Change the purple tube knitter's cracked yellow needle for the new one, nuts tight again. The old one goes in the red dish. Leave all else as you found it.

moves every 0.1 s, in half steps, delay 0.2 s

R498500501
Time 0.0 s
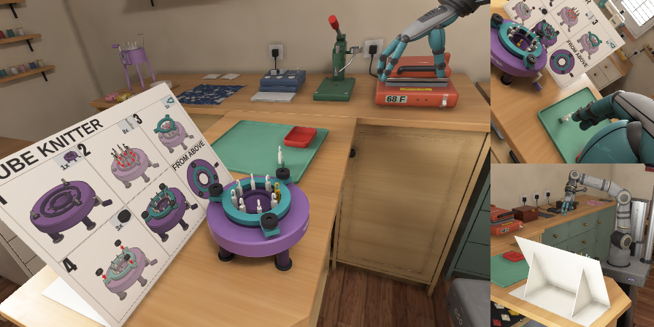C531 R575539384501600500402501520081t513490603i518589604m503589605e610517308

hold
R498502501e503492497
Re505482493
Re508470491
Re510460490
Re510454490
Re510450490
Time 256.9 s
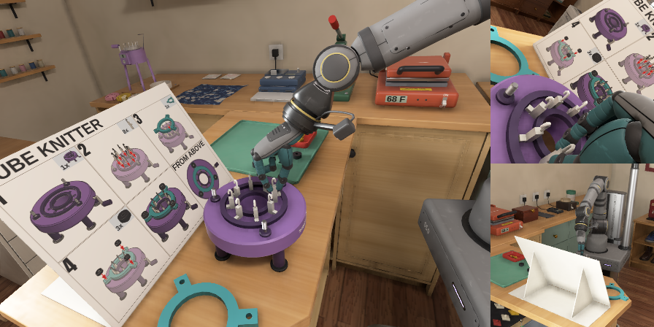C531 R504573352499600497400499495000t515529605i517545606m505538553e603500343

R498510501
R500510503
R498508501
R498508501
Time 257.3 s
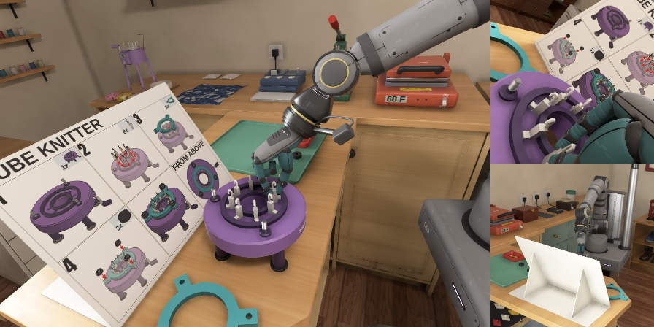C531 R504574352499600497400499495000t515529605i517545606m505538553e602500343

hold
hold
Rt503513495i499486493
hold
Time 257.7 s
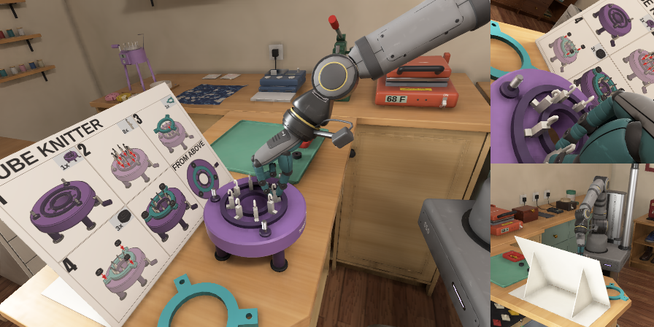C531 R504576352499600497400499495000t515529605i517545606m505538553e602500343

hold
Ri502489495
R500500500
R500502500
hold
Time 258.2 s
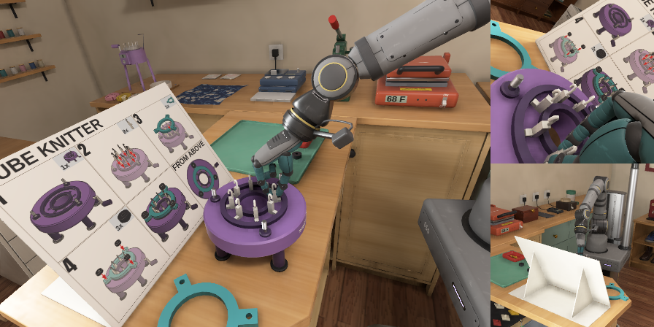C531 R504576352499600497400499495000t515529604i514545605m505538553e602500343

hold
Rt502510497i502491497
Rt500503499i500497499
Rt500499500i500501500
Rt500498500
Rt501498500i500502500
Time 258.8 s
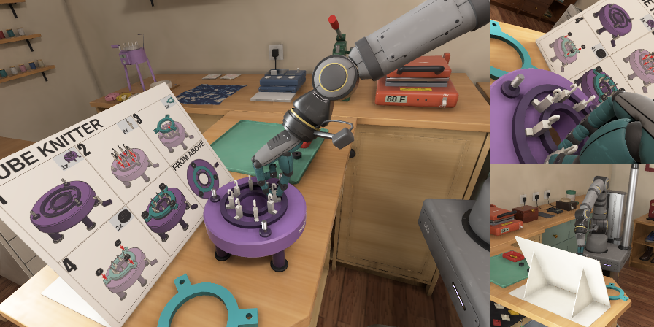C531 R504576352499600497400499495000t515529604i514546605m505538553e602500343

Rt501498500i500502500
R498500501t500495500i499507500m500500501
Rt499494500i499509500m500500502
Rt498496500m500499506
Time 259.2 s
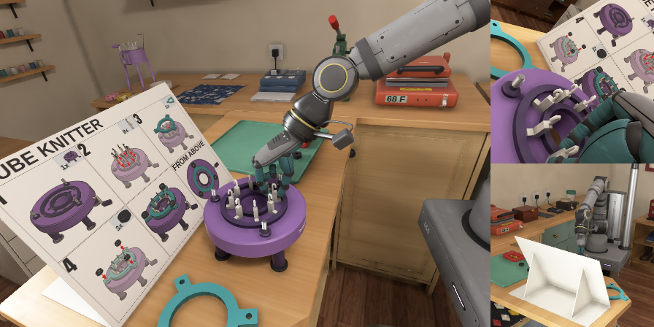C531 R504576352499600497400499495004t515526604i514548605m505538553e602500343

Rt498498500m500497505
Ri500502500m500499506
Rm500500504
R498498501
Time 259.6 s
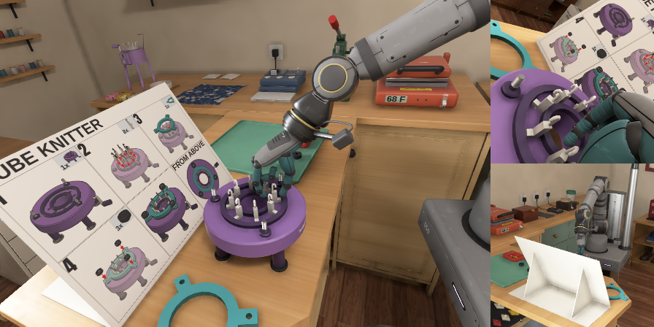C531 R504576352499600497400499495012t513522604i513557605m506536558e601500343

R500490500m500500502
R500480500m500500501
R501464502
R501452502
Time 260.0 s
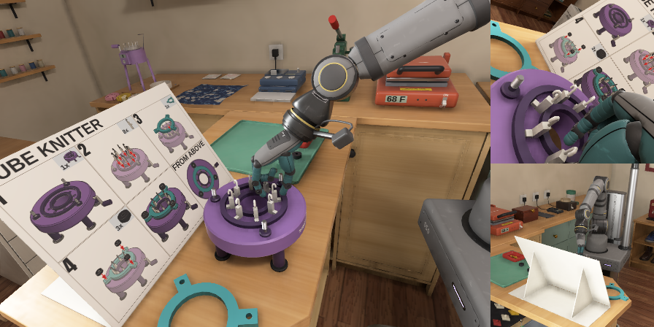C531 R504575352499600497400499495013t513521604i513558605m506536562e602500343

R500438497
R501436494
R499450493
R500472497
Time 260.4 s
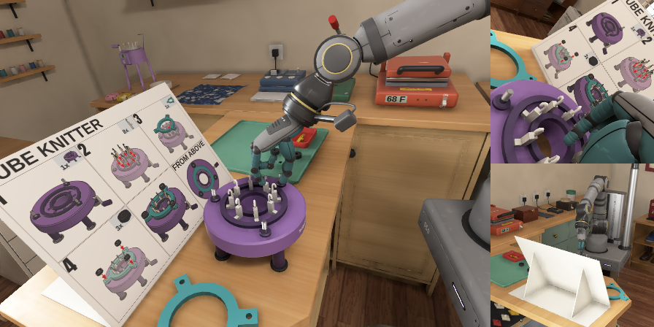C531 R504568352499600497400499495013t513521604i513558605m506536562e604500343

hold
hold
hold
hold
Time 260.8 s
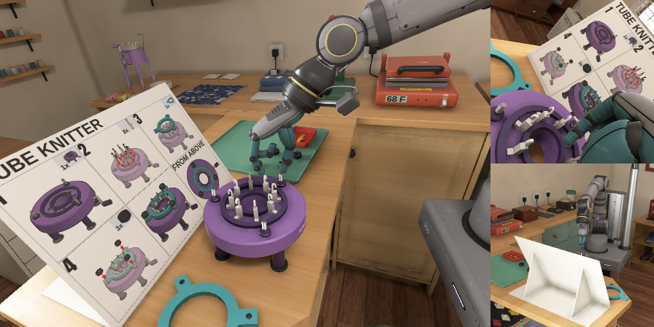C531 R505563351499600497400499495013t513521604i513558605m506536562e607499343

Rt500499500i500502500m500500501
Rt499492502i500509502m499500510
Rt499481502i501520502m498512530
Rt500473499i501526499m497532539
Rt501476497i504522497m498550532
Ri504512497m500539515
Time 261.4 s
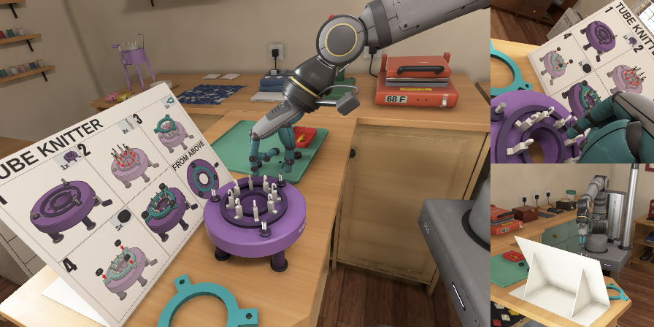C531 R505563351499600497400499495034t512509607i513572608m504539582e607499344

Rm501524502
Rt500497499m501511499
Ri501501500
hold
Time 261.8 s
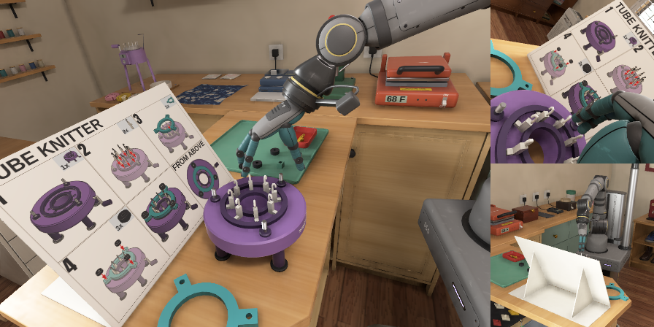C531 R505563351499600497400499495081t513490604i517588604m504585605e607499343

hold
hold
R497498497500504500500t500507502i500498501m500496501
R495496491500510500500t500513501i500492501m500490500
R493494482500518500500t500516501i500488501m500487500
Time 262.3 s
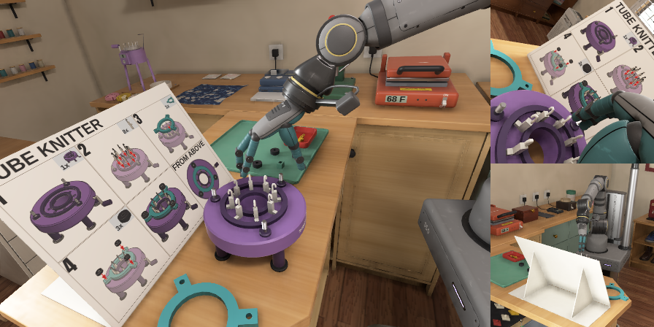C531 R505563351499600497400499495081t513489603i518589604m504589605e607499344

R491492474499526498500i500488500m500488500
R488490466500534497500t499510500i500489500m500488500
R486490457500540497500t499505500i500489500m500488500
R483490454502546499500t500506500i500494500m500495500
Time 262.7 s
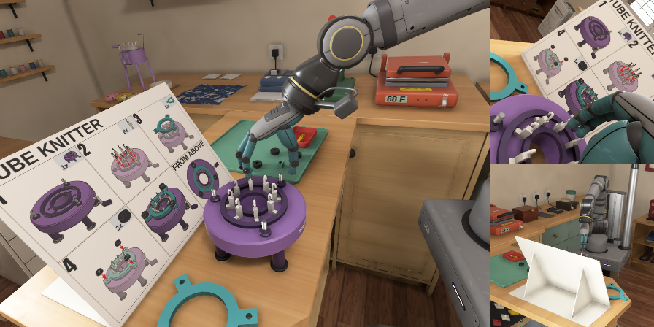C531 R503562348499600497400499506058t513505605i518576605m504575605e607499343

R482490453501548502500t500504500i500496500m500495500
R483492454501550502500t500504500i500496500
R483494454500550500500t500501500i500498500m500499500
R483496454502550499500t500505499i500495499m500498499
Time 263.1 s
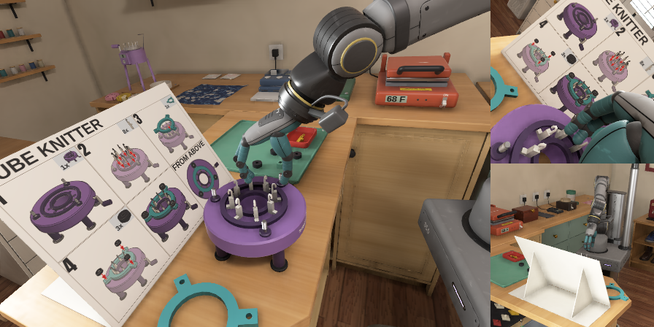C531 R501560341500600498405501530043t513512605i518568605m504566605e605499341

R482496456502550499500t500501500i500499500m500499500
R484498456503548500500t500506500i500496500m500497500
R486500457501548502500t500499500i500501500m500500501
R484500459501548502500i500501500
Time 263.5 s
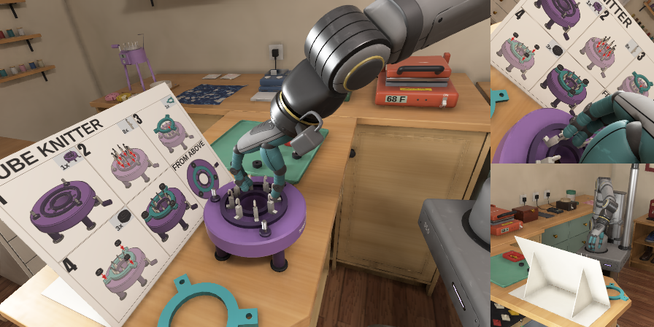C531 R498560333500600499417501555037t513515604i518564605m504564605e598500338

R484500459500548500500
R483502457500548497500
R482506456500548497500
R480514454502548496500
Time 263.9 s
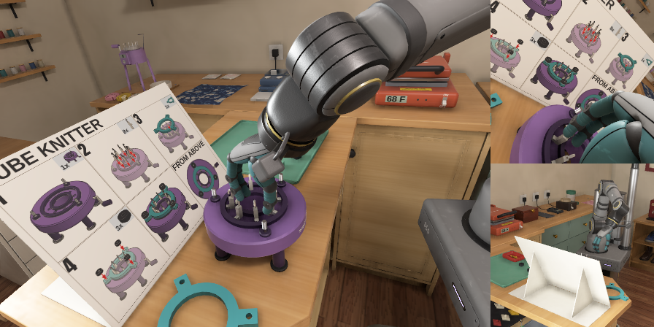C531 R495560326500600499435500576038t512514604i518564605m504564606e590503333

R480520454502548496500
R480528454502548496500e433558444
R480534457500548497500
R483540460502548499500
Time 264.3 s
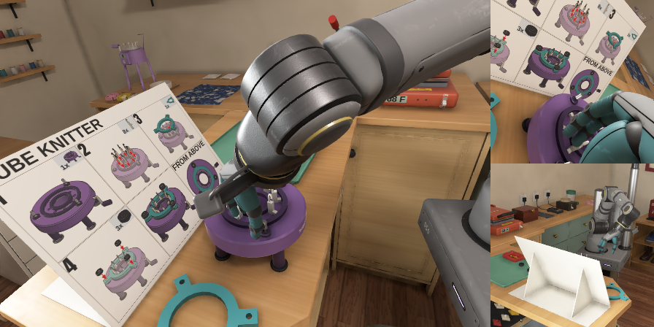C531 R492562319502600500458501591038t512514604i518564605m504564606e579509326

R486544467502548499500
R488550476502546496500
R493556485500542497500
R496572493500530497500
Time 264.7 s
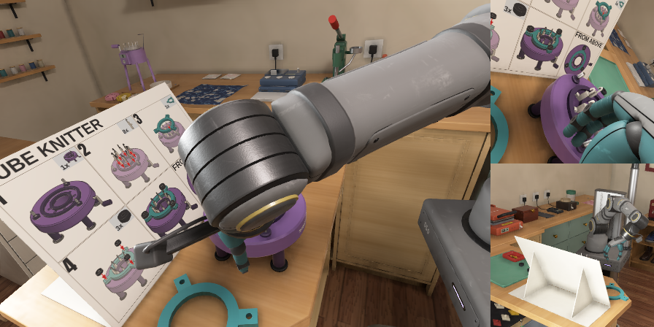C531 R489568312503600500484501599038t512514604i518564605m504564606e568520318

R500588500
R501596502
R501596504
R503580503
